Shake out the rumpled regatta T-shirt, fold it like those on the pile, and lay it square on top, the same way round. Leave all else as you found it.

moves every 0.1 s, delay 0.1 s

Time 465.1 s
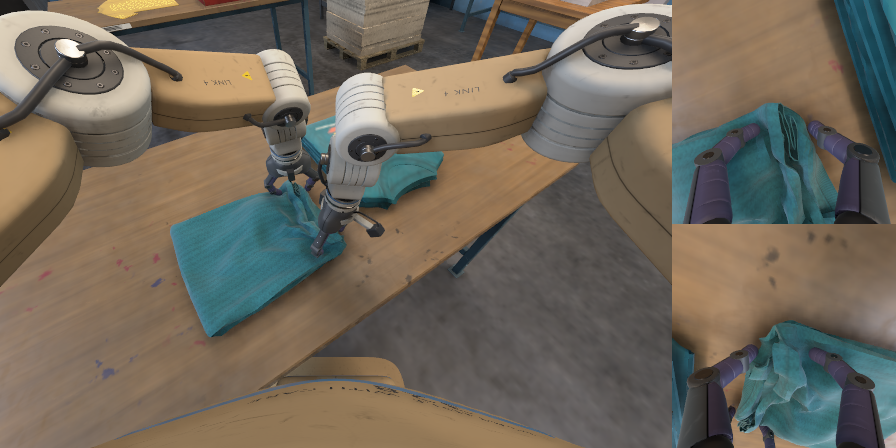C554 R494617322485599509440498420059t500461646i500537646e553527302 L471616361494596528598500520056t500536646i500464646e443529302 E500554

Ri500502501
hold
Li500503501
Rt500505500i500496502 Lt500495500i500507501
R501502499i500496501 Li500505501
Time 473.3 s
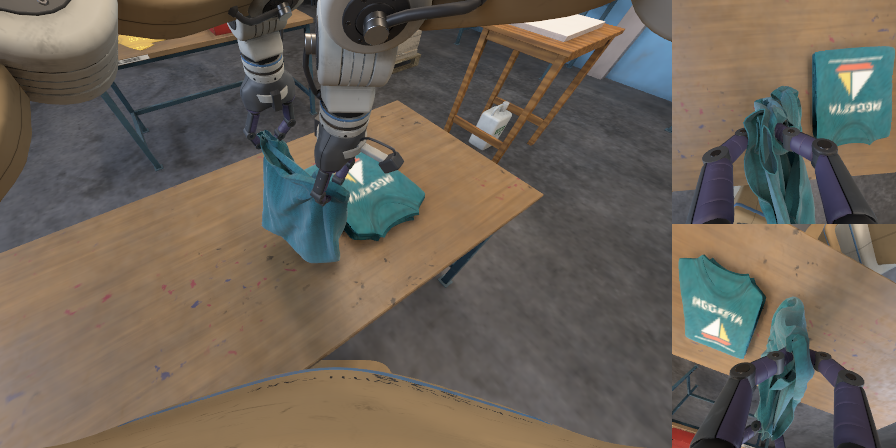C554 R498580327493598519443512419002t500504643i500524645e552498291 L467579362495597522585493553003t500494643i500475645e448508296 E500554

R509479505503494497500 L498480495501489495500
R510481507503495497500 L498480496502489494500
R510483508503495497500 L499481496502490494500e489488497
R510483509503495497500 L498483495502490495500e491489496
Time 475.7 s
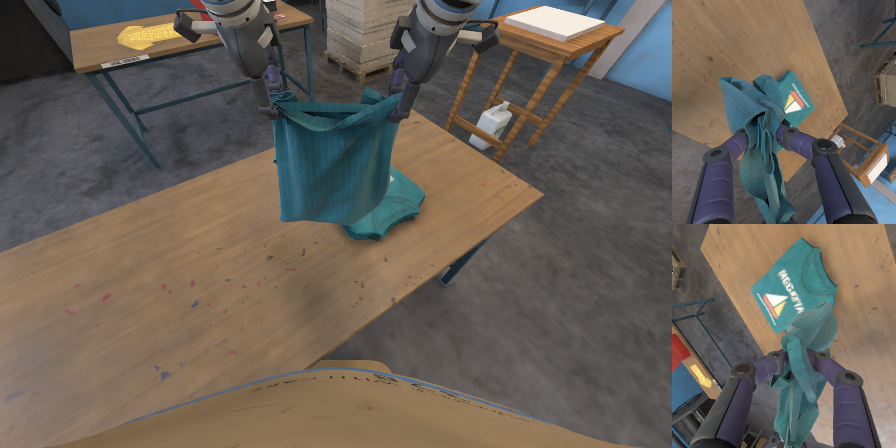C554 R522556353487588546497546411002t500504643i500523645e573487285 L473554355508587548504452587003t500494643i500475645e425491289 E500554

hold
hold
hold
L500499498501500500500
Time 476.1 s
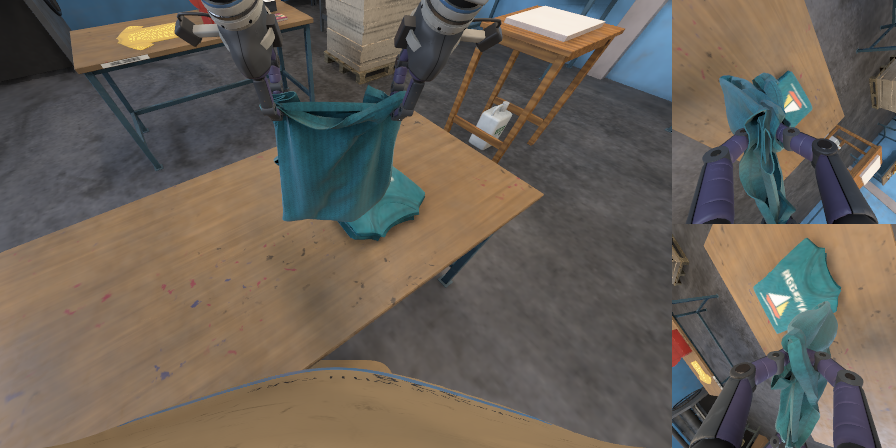C554 R522556354486588546499547412002t500505643i500523645e574487285 L473555355507587548503452588003t500494643i500475645e425491289 E500554

hold
hold
R500499498
L499498499
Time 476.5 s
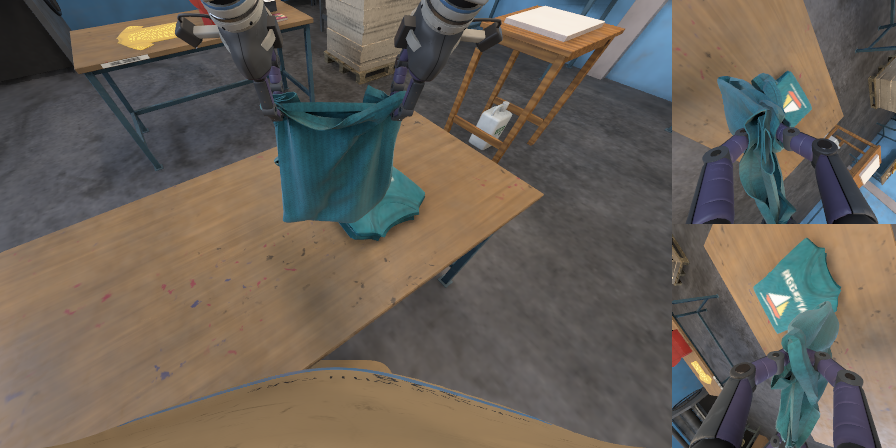C554 R522556354486588546499547412002t500504643i500523645e574487285 L473555355507587549503451587003t500494643i500475645e425491289 E500554

hold
R500498498
hold
hold
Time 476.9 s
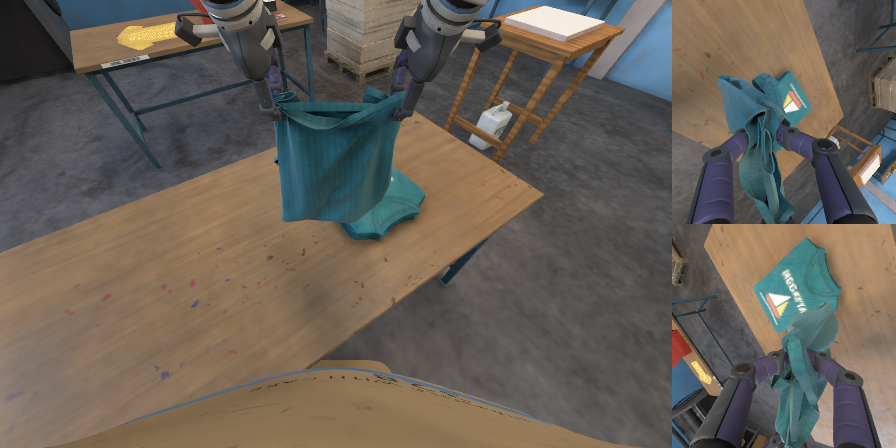C554 R522556354486588546499547412002t500504643i500523645e574487284 L473555355507587549503451587003t500494643i500475645e425491289 E500554

hold
hold
hold
hold
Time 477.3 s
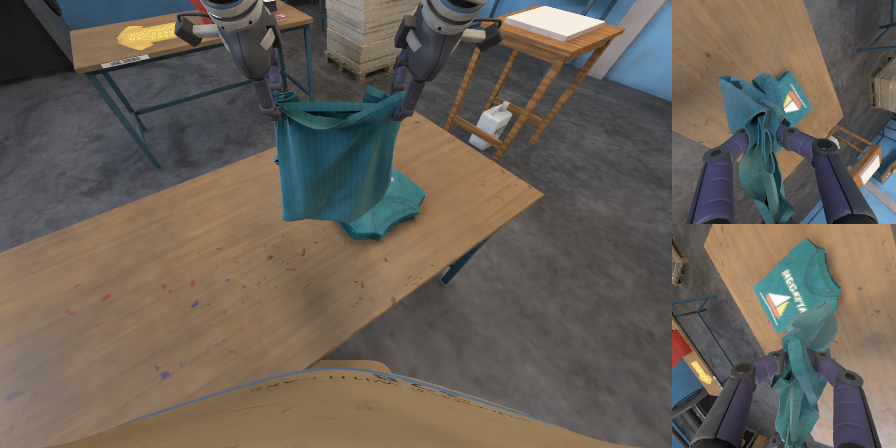C554 R522556354486588546499547412002t500504643i500523645e574487285 L473555355507587549503451587003t500494643i500475645e425491289 E500554

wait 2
B500500501
B500500508
B499499521
B498499536
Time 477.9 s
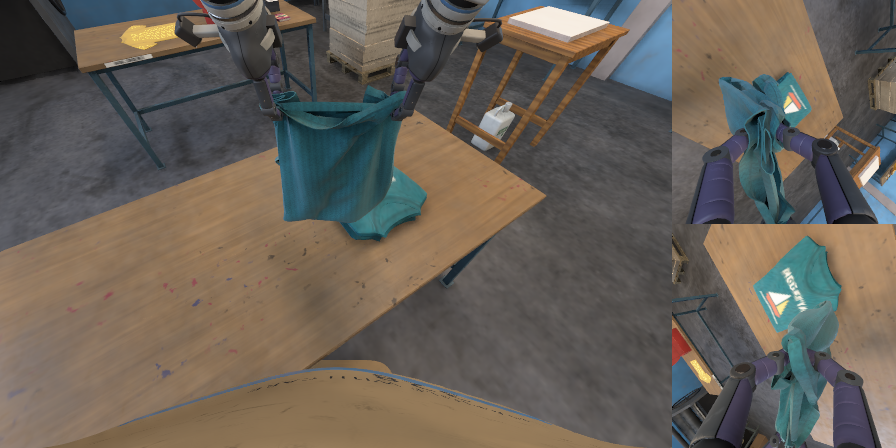C554 R522556354486588546499547412002t500505643i500523645e574487284 L473555355507587549503451587003t500494643i500475645e425491289 E500554

B497499549
Ri500469486 B497499559
B497498568
B497498574
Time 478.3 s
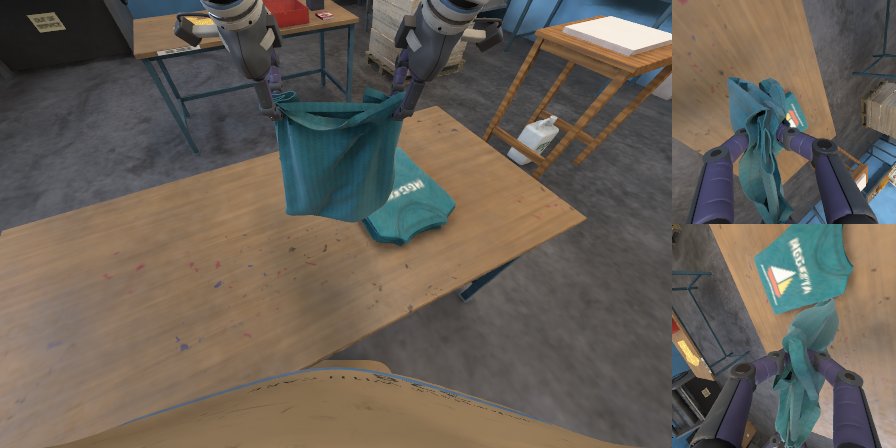C554 R522556354486588546499547412001t500505643i500523645e574487284 L473555355507587549503451587003t500494643i500475645e425491289 E500554

L500499498 B496498576
B496498578
B496498574
B497498564
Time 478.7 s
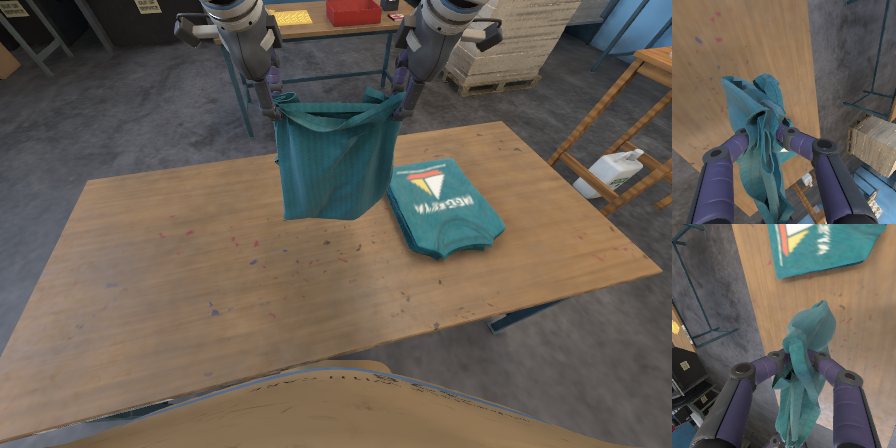C554 R522556354487588546499547412001t500505643i500523645e574487284 L473555355507587549503451587003t500494643i500475645e425491289 E500554

B497498557
B498499544
B498499531
B499499516
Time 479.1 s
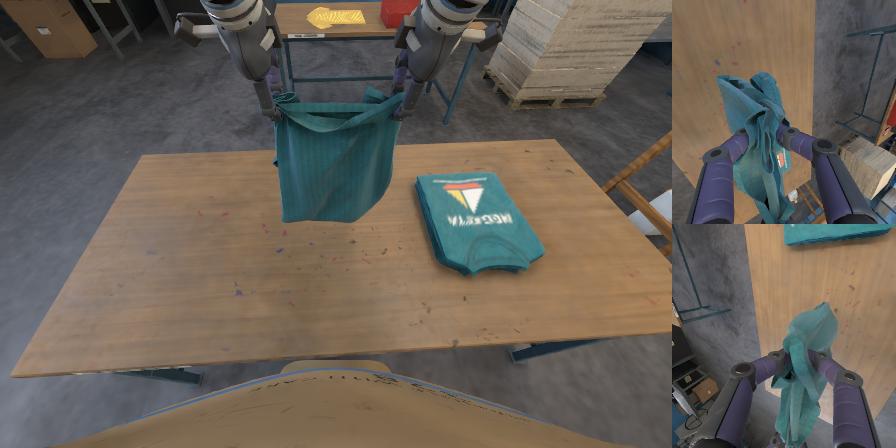C554 R522556354487588546499547412001t500505643i500523645e574487285 L473555355508587549503451587003t500494643i500475645e425491289 E500554

L501498498500499500500
hold
hold
hold
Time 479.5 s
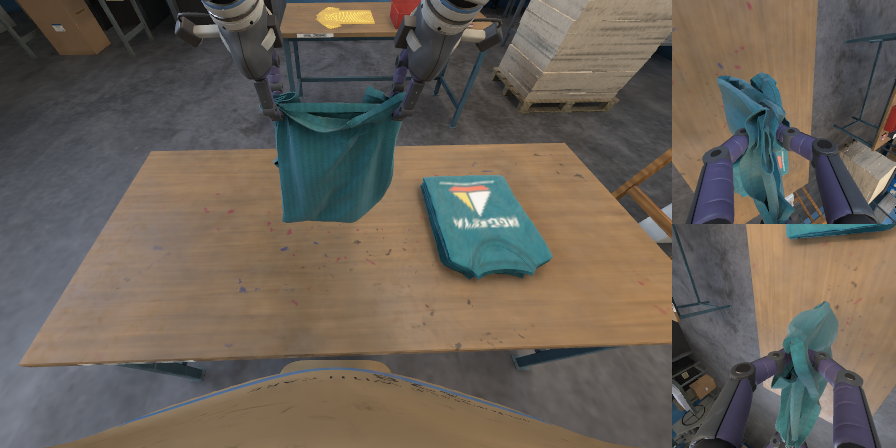C554 R522556354487588546499547412001t500505643i500523645e574487285 L473555355507587549502451587003t500494643i500475645e425491289 E500554

hold
hold
hold
hold
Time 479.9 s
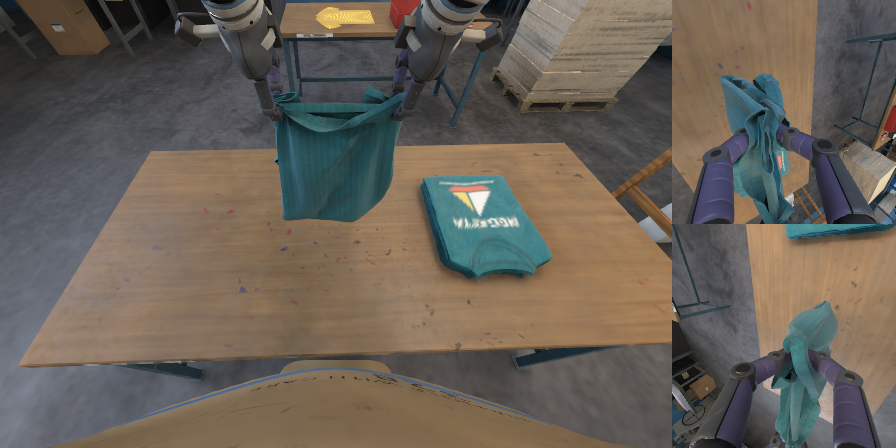C554 R522556354486588546499547412001t500505643i500523645e574487285 L473555355507587549502451587003t500494643i500475645e425491289 E500554

hold
hold
hold
hold
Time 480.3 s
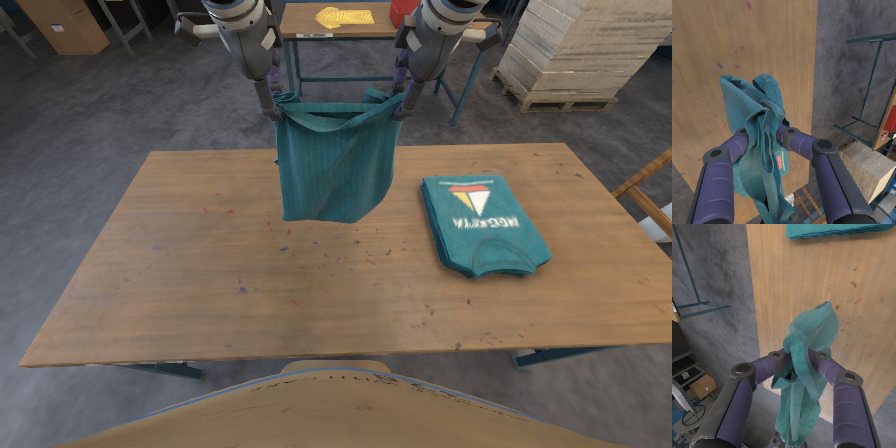C554 R522556354486588546499547412001t500505643i500523645e574487285 L473555355507587549502451587003t500494643i500475645e425491289 E500554

hold
hold
hold
hold
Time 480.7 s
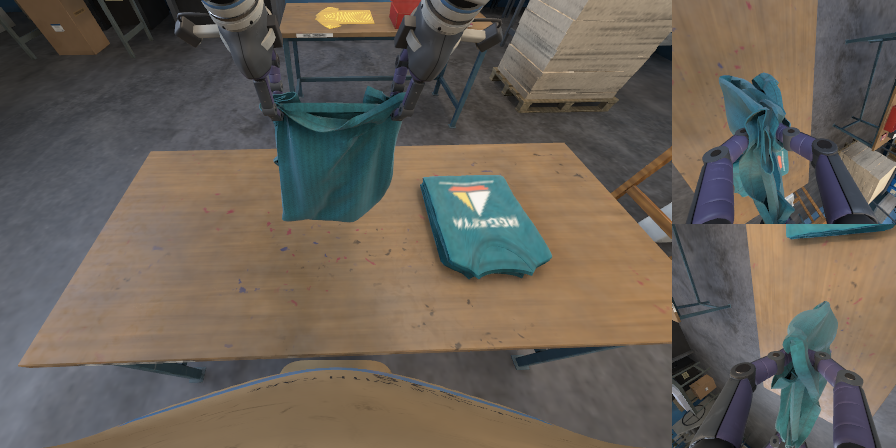C554 R522556354486588546499547412001t500505643i500523645e574487285 L473555355507587549502451587003t500494643i500475645e425491289 E500554

hold
hold
hold
hold
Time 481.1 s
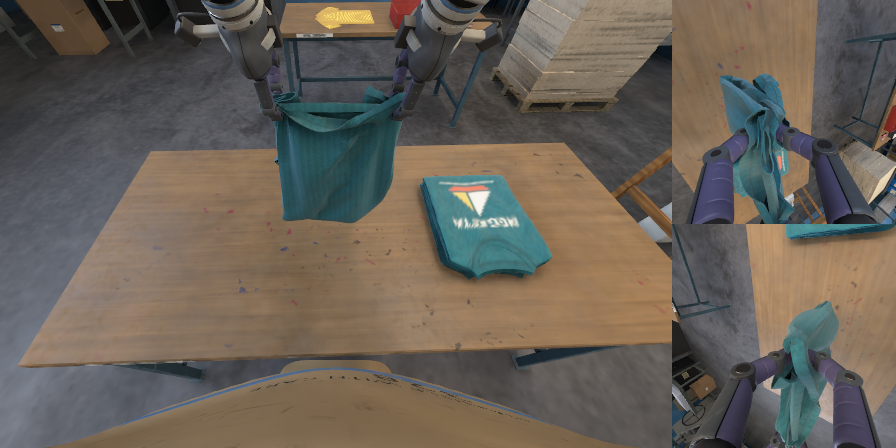C554 R522556354486588546499547412001t500505643i500523645e574487285 L473555355507587549502451587003t500494643i500475645e425491289 E500554

hold
hold
hold
hold
R499500507 L498500506
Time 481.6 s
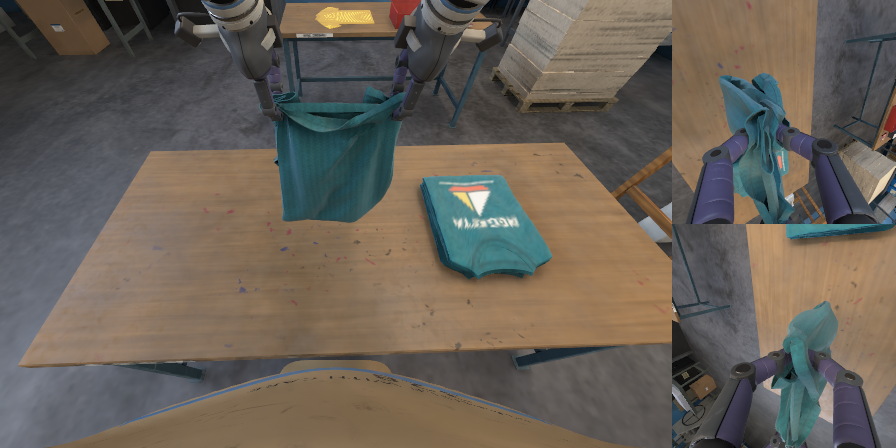C554 R522556354486588546499547412001t500505643i500523645e574487285 L473555355507587549502451587003t500494643i500475645e425491289 E500554

R498501516501500500500 L496501515501500500500
R496504526502499500500 L494504525502499500500
R495507531503499500500 L494507531503499499500
R495509532503499500500 L495509531503499499500
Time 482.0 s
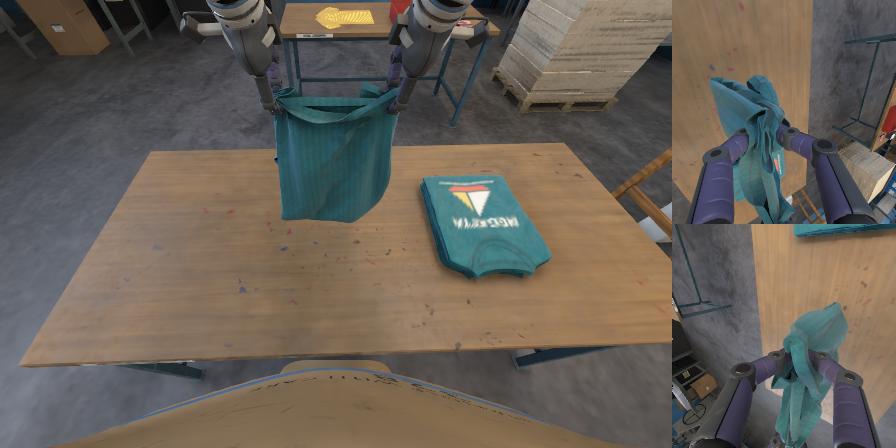C554 R521558364486587548499548412001t500505643i500523645e568491288 L471557365507586550501450586003t500494643i500475645e428495291 E500554

R496511532503499500500 L495512529504499500500
R496512528504499500500 L495513526504500500500
R495513526504499500500 L495514524504500500500
R495515525504500500500 L495514523504499500500
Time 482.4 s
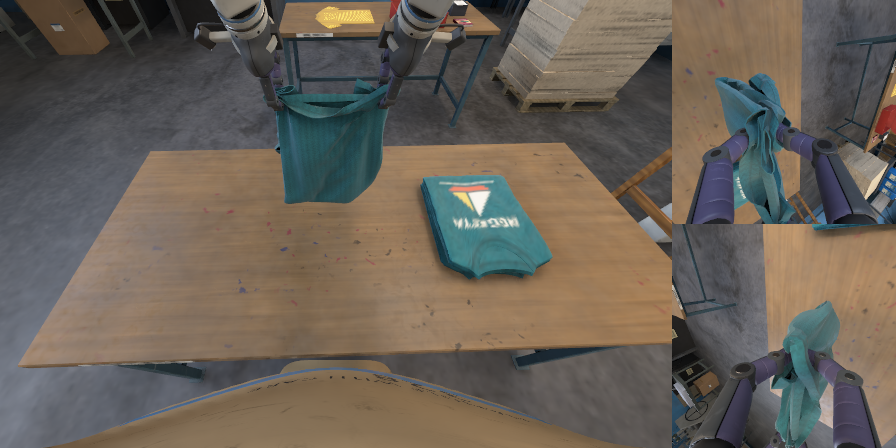C554 R519564377486585550501551414001t500505643i500523645e561499294 L469563377507584554501446584003t500494643i500475645e432501295 E500554

R495516523504500500500 L496515522
R496518521 L496517522503500499500
R498520521503499500500 L497519522504500499500
R499524521503499500500e479540511 L498524522
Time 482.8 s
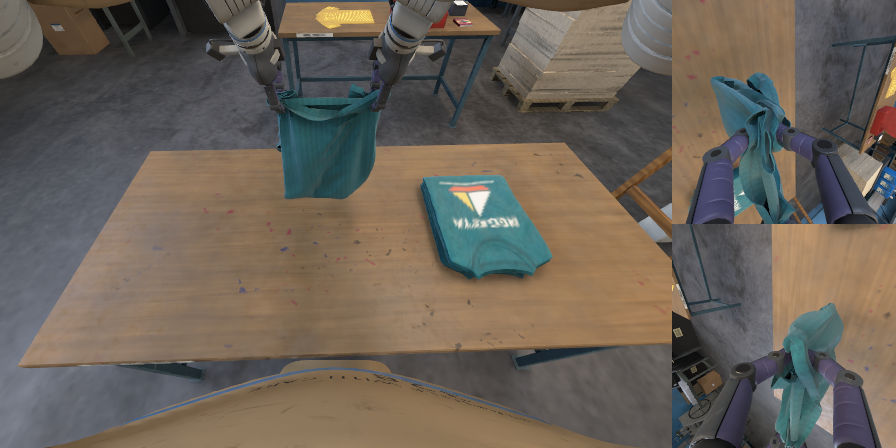C554 R517572387485584553501554416001t500505643i500523645e553509297 L468570387507582557500443582003t500494643i500475645e436510299 E500554

R501528520503500500500e477545509 L499528521503500500500
R502529516503501500500e480541506 L501528516503500500500
R501528511504500500500e487535504 L501528511504500500500
R501525502504500500500 L501525502504499500500
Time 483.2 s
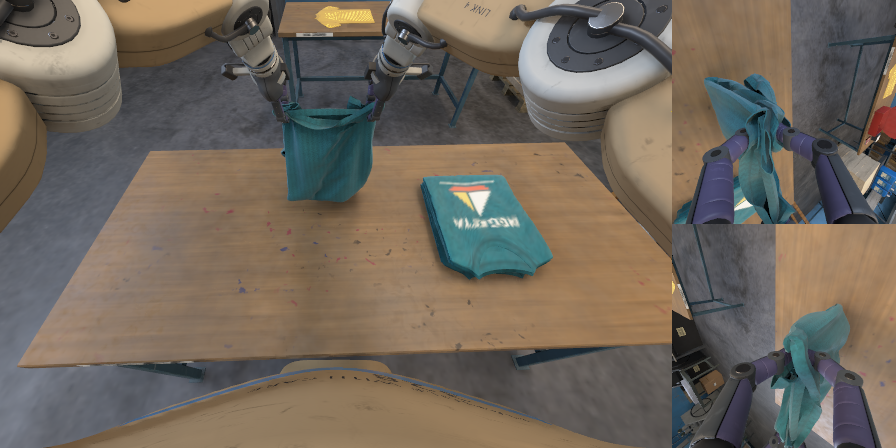C554 R517583395485582556501557418001t500505643i500523645e546524300 L468582395507580559501441581003t500494643i500475645e443521301 E500554

R502524491503500500500 L499524492503499500500
R502520478503500500500 L499520478503500500500
R502517468503500500500 L500518468503500500500
R502515463503500500500 L501515463503500500500
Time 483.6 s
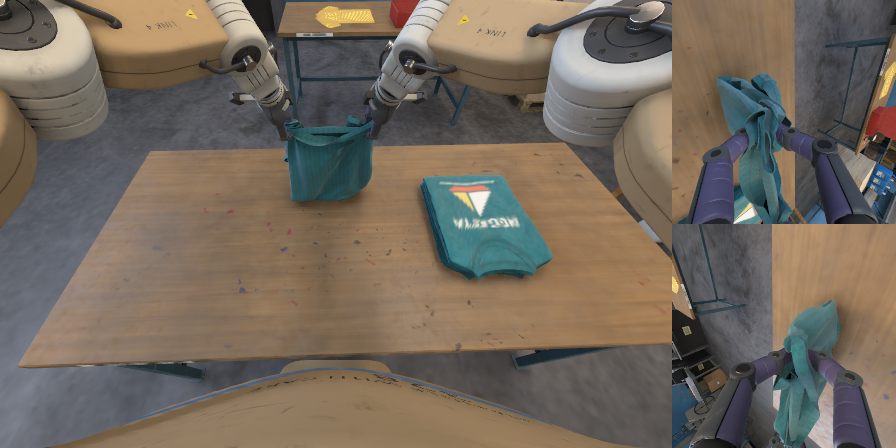C554 R518593389486579560501560420001t500505643i500523645e560522302 L468592389506578563500437578003t500494643i500475645e431521302 E500554

R503516462503500500500 L501515464502500500500
R503516465 L501515467502500499500
R502517468501499501500 L502516468e490501500
R501516469501500501500 L502516469501500500500
